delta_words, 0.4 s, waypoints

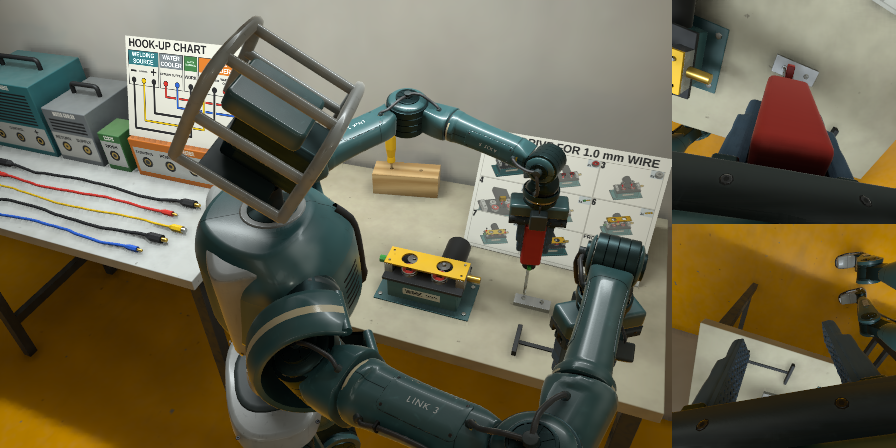R 307 742 543, 0 100 0, -99 0 -17, 69. L 346 860 935, 1 100 0, 97 -1 -25, 42. Base. Camera 1045, -5 63 77, 100 8 0

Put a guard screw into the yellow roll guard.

R right 0 tipaway 0 L left 19 up 90 away 10 tipaway 0 close 17 B500500500
